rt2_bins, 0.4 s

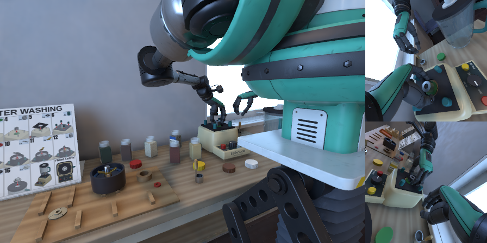R 539 -270 150, 12 24 -96, 42 87 26, 10, tips 15 35 124, 21 59 125, 4 60 125, -12 60 122, -27 62 109. L 523 -113 123, 0 1 -100, -26 96 1, 41, tips 15 -19 124, 24 -74 125, 7 -75 125, -10 -41 65, -22 -40 59. Base. Camera -214 372 343, 90 -36 -24, -38 -92 -3

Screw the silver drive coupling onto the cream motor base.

0 128 128 128 128 128 128 229 128 128 128 128 128 128 128 128 128 128 128 128 128 128 128 128 128 128 128 127 222 146 128 128 128 128 128 128 128 128 128 128 128 128 128 129 129 128 128 128
